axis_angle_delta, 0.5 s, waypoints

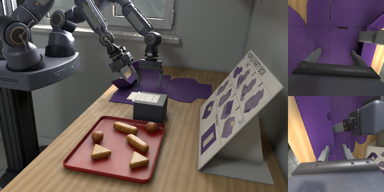R 512 19 50, 57 1 -82, 82 0 57, 44. L 588 75 16, 0 -18 -98, -100 0 0, 99. Base. Camera 817 -1092 437, -19 90 -38, 97 23 5

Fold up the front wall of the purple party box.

right position: -2.2 -0.1 2.1; rotation: -0.02 1.00 0.00 12.1; gripper: 4.5
left position: -0.2 0.1 -0.8; rotation: 0.43 0.32 -0.85 0.3; gripper: 10.0
base: 0.0 0.0 0.0
